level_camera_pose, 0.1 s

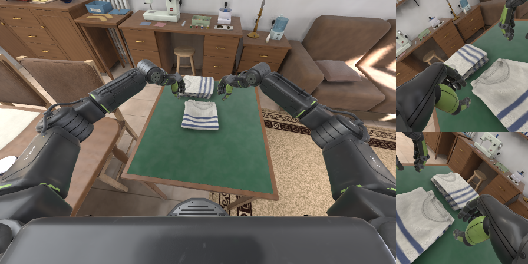R 131 448 541, -19 98 5, -37 -12 92, 26, tips 15 26 124, 21 67 125, 4 67 125, -13 68 122, -27 69 110. L -81 448 547, 19 98 5, -37 11 -92, 26, tips 15 -26 124, 21 -67 125, 4 -67 125, -13 -68 122, -28 -70 110. Base. Head 0 55. Camera 1313, 1 82 57, 100 -2 0
R533612385481598505463488592026t500500500i500500500m500500500r500500500l500500500 L480612387519598505463511408026t500500500i500500500m500500500r500500500l500500500 B500500500 E500500

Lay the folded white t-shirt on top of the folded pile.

R533612385481598504463489592026i500501500 L480612387519598504463511408026 E499500
